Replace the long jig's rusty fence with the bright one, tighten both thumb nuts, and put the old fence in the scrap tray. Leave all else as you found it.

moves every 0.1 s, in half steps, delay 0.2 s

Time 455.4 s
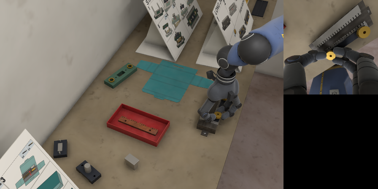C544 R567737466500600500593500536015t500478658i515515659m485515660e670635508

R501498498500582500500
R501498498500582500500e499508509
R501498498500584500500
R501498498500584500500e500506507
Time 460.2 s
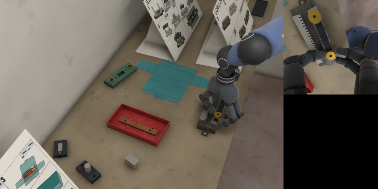C544 R567737465500600500575500434028t500474658i515524660m485524660e670634506

R499496497502410501500
R500496496500408500500e506496494
R499498497500408500500
R501498498500408500500e506496494
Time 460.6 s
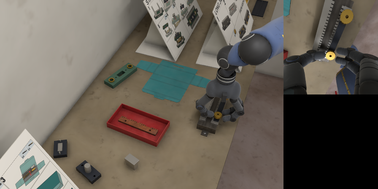C544 R567737466499600500600501498028t500474658i515524660m485524660e671632504

R501498498500408500500
R499498497500412500500e497518519
R499498497500416500500
R500500500500420500500
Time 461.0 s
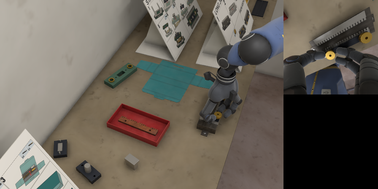C544 R567737466500600500577500564028t500474658i515524660m485524660e672631502

R499496497502426501500
R499496497500432500500
R499498497500440500500e506498499
R501498498500448500500
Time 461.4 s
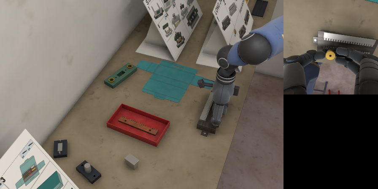C544 R567737466500600500525500597028t500474658i515524660m485524660e671633505

R501496498500458500500e494520525
R499498497500474500500
Re495514516
hold
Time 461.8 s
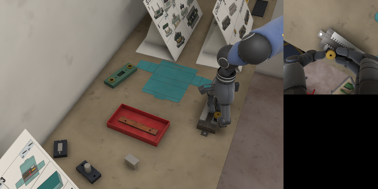C544 R567737465500600499485500599028t500474658i515524660m485524660e671634506

hold
Rt500502500i500498500m500497500
Rt500505500i500495500m500495500
Rm500495500
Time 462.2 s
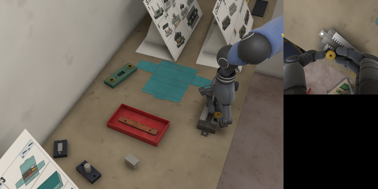C544 R567737466500600499481501598028t500474658i515524660m485524660e670635507

Rt500499500i500495500m500495500
Ri500495500m500495500
Ri500495500m500495500
Ri500500501m500495500
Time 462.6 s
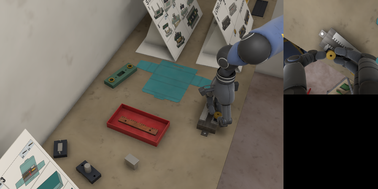C544 R567737465500600499481501598020t500476659i515519660m485519660e670635507

Rt500503499i500499499m500499499
Rt500511496i500493496m500494496
Rt500517492i500487493m500489493
Rt500514493i500489494
Rt500514493i500488495m500488494
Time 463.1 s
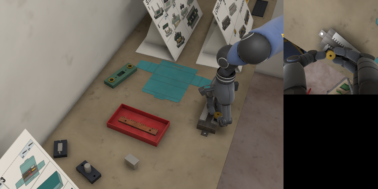C544 R567737466500600499481501598016t500477658i515517659m485516660e670635507

Ri500489495
Rt500514493i500488495m500487494
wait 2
R501498498500506500500
R501498498500516500500
R499496497500522500500t500517491i500487493m500486493
R499496497500524500500t500518489i500486492m500485492
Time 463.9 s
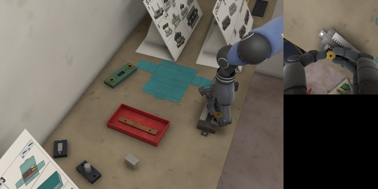C544 R567737466500600499483501598014t500478658i515515660m485515660e670635508

R501498498500528500500
R501498498500530500500
R501496498500532500500t500518490e503502502
R501496498500536500500
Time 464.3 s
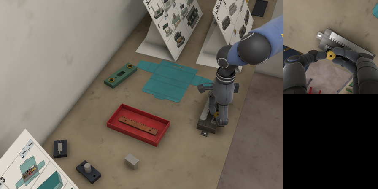C544 R567737465500600499501501600014t500478658i515515659m485515660e670636508

R501496498500538500500
R501498498500540500500
R499498497500542500500
R501496498500542500500e503504502
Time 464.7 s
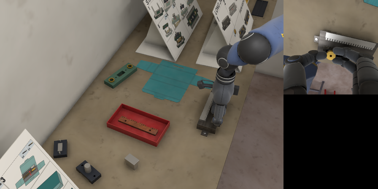C544 R567737466500600499528501596014t500478658i515515659m485515660e669636509

R501496498500544500500
R501498498502546501500
R501498498500546500500
R501498498500546500500e502504504
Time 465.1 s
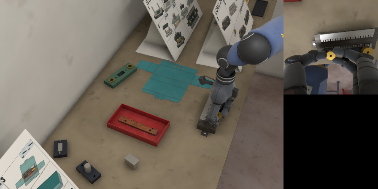C544 R567737466500600499558500582014t500478658i515515659m485515660e669637509

R501498498500546500500
R501496498500548500500
R501498498500548500500
R501498498502546501500e502504504
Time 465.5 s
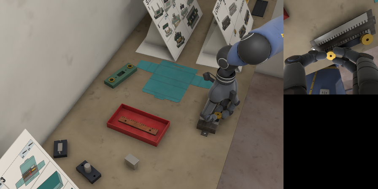C544 R567738466500600500583500556014t500478658i515515659m485515660e669638510

R500498500502546501500
R501498498500546500500
R501498498500544500500
R500498500500542500500e502504504
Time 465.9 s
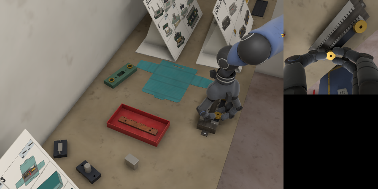C544 R567738466499600500597500523014t500478658i515515659m485515660e668638511

R501498498500542500500
R501498498500540500500
R501498498500538500500
R501498498500536500500e503502502
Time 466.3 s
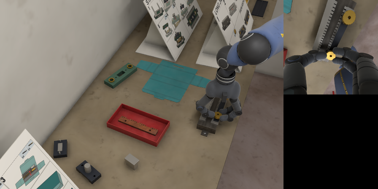C544 R567738466500600500599500490014t500478658i515514659m485515660e668639512

R501498498500534500500i500487494
R500498500502532501500
R500498500502528501500
R501498498500526500500
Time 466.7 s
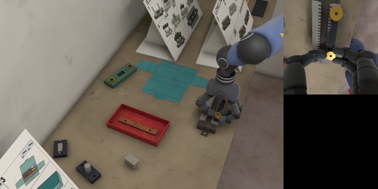C544 R567738466500600500593500463014t500478658i515514659m485515660e667639512

R501498498500522500500
R501498498500518500500
R501498498500510500500
hold
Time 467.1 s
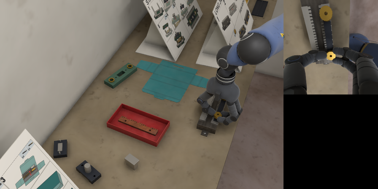C544 R567738466500600500583500445014t500478658i515514659m485515660e667640513

hold
R501498498500506500500
R501498498500510500500
R501498498502512501500e506500499
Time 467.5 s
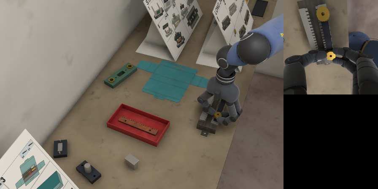C544 R567738466500600500581500441014t500478658i515514659m485515660e667640513

R501498498502516501500
R501498498500520500500
R501498498500520500500
R501498498500522500500
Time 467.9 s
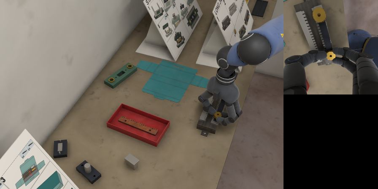C544 R567738466500600501575501433014t500478658i515514659m485515660e667640513

R501498498500522500500e506502502
R501498498500524500500e512488489
R502498497500524500500e516480479
R501498498502522501500
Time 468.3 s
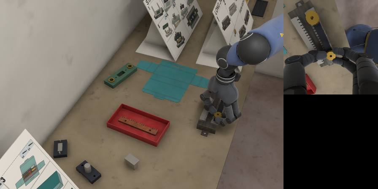C544 R567738466500600500563500422014t500478658i515514659m485515660e667640513

R501498498502522501500
R501498498500520500500
R501498498500518500500e506502502
R501498498500516500500
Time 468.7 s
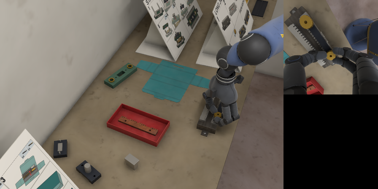C544 R567738466500600500548500412013t500478658i515514659m485515660e668637510

R501498498500512500500
hold
R501498498502504501500
hold
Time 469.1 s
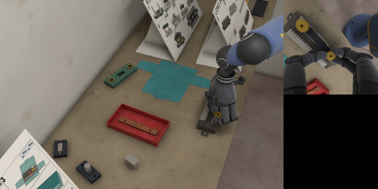C544 R567738466500600500539500408013t500478658i515514659m485516660e668637510

hold
R499498497500504500500
R499498497500508500500
R499498497500510500500
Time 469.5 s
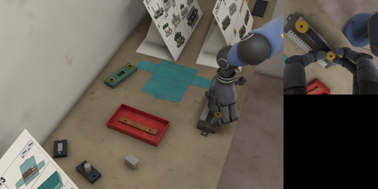C544 R567738466500600500538500407013t500478658i515514659m485516660e668637510

R499498497500510500500
R499498497500512500500
R499498497500512500500
R499498497502510501500
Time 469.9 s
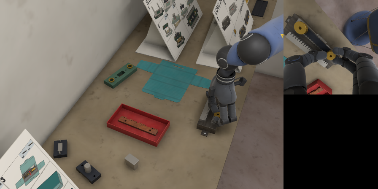C544 R567738466500600500532500405013t500478658i515514659m485516660e668638510

R498498499502508501500
R498498499500506500500
hold
hold
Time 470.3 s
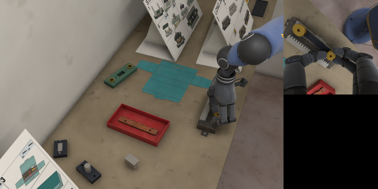C544 R567738466500600500526500404013t500479658i515514659m485516660e668638510

R499498497500500500500
Ri500488494m500483491
hold
hold
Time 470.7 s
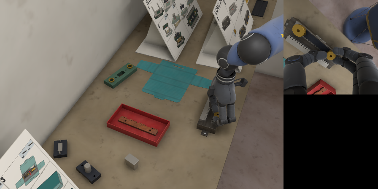C544 R567738466500600500526500403013t500479658i515514659m485516660e668638511

R499498497500500500500
hold
hold
hold
Rt500513493i500492496m500488494
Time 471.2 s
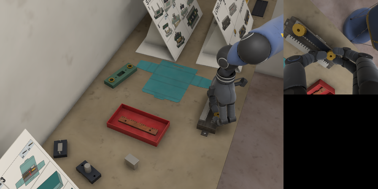C544 R567738466500600500527500404014t500478658i515514660m485516660e668638511

Rt500504498i500497499m500496498
Rt500499500i500501500m500501500
Rt500498500i500502500m500502500
Rt500497500i500503500m500503500
Rt500496500i500505500m500504500
Rt500490500i500514500m500512500
Rt500493500i500515500m500510500
Rt500497500i500509500m500507500
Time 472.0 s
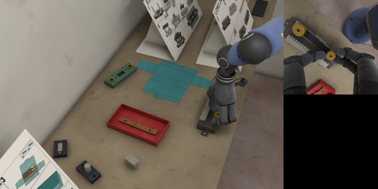C544 R567738465500600500527500404021t500475658i515518660m485520660e668638511

Rt500501500i500502500m500502500
hold
hold
hold
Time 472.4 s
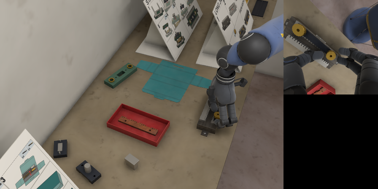C544 R567738465500600500526500404037t500469658i515529660m485529660e668638511

hold
R501482498503504499500t500496500i500505500m500505499
R501464498t500492506i500513511m500513511
R499452497t500485516i500521518m500521518
R501444498500500500500t500479517i500520515m500520515e517482480
R499436497i500513508m500514508e517476473
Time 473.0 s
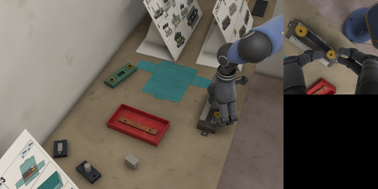C544 R567734466500600501525501403045t500466659i515534662m485534662e669637509

R498430496t500490504i500506502e520462454
R489428498i500503501e518450438
R482428498m500501500e506456442
R477432499t500498500e493468455
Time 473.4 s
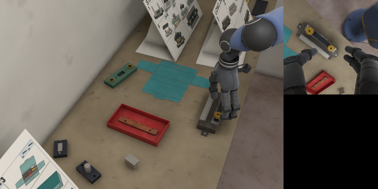C544 R567721466500600500525500403086t500445677i515554678m485555678e673631502

R474436500e484472461
R473442497t500499500e485466453
R473448494e493458436
R478454493e494464442
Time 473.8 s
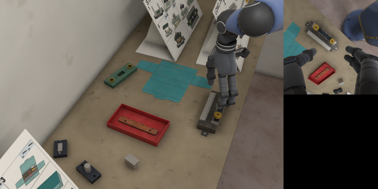C544 R562705466500600500525500403089t500443677i515555678m485556678e672622490

R484464495e491480466
R491480499e494494487
Re498500499
hold
